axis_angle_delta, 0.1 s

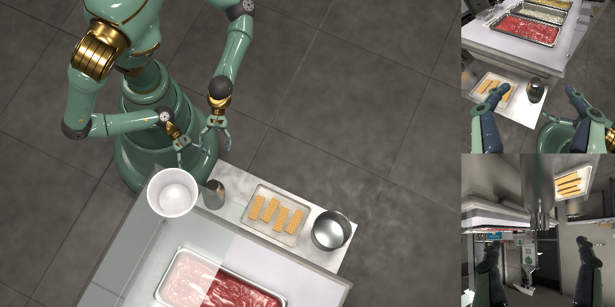R 310 -207 210, 81 -40 -44, 44 90 0, 83, tips 0 -50 96, 0 49 97. L 358 -171 330, 26 -75 -60, -94 -33 0, 63, tips 0 37 97, 0 -37 97. Camera 622 -615 1827, -14 28 -95, 90 45 0

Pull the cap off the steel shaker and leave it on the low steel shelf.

right position: 0.0 0.0 -1.9; rotation: -0.50 -0.83 0.25 0.1; index: 0.0 0.0 0.0
left position: 0.0 0.0 -2.0; rotation: 0.94 -0.34 0.05 0.1; gripper: 6.3; thumb: 0.0 0.0 0.0; index: 0.0 0.0 0.0
